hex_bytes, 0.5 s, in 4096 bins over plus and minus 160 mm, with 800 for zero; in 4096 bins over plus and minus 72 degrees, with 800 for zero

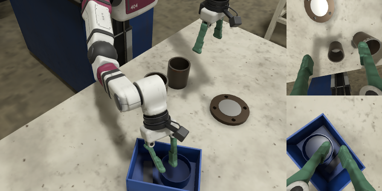R 70 623 342, 22 87 -44, -89 0 -45, 20. L 215 482 699, 0 100 0, -70 0 -71, 100. Camera 749, 1 73 69, 100 -1 0

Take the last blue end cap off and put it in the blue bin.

9457FC5A88008098024A1800800800800800800000
